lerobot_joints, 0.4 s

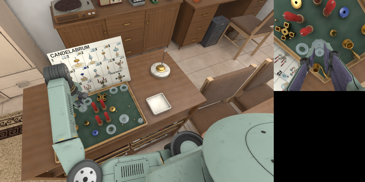R joints -89 106 76 86 74 104 126, 613 369 135, 1 -1 -100, -79 61 -1, 21. Torso joints 615. Base. Camera 211 206 763, 52 -19 -83, -32 -95 2
{"j1.pos": -89.4, "j2.pos": 106.4, "j3.pos": 76.2, "j4.pos": 86.5, "j5.pos": 73.7, "j6.pos": 103.9, "j7.pos": 126.5, "grip.pos": 17, "t1.pos": 615.0, "forward.pos": 0.0, "left.pos": 0.0, "turn_left.pos": 0.0}

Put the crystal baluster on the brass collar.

{"j1.pos": -85.9, "j2.pos": 112.3, "j3.pos": 72.6, "j4.pos": 80.8, "j5.pos": 69.6, "j6.pos": 109.6, "j7.pos": 125.7, "grip.pos": 12, "t1.pos": 615.0, "forward.pos": 0.0, "left.pos": 0.0, "turn_left.pos": 0.0}
